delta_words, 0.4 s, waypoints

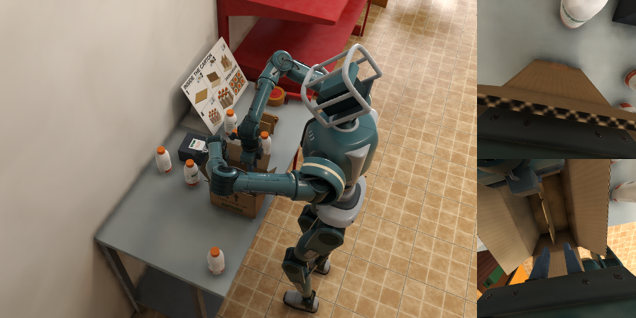R 40 1337 1036, 8 100 -3, 39 0 92, 27. L -91 1448 1075, 7 100 -2, 39 -1 92, 2. Base. Camera 2432, -1 78 63, 100 1 0

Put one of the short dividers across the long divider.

R right 20 up 17 away 142 tipaway 1 cw 1 close 7 L right 0 close 2 B500500500
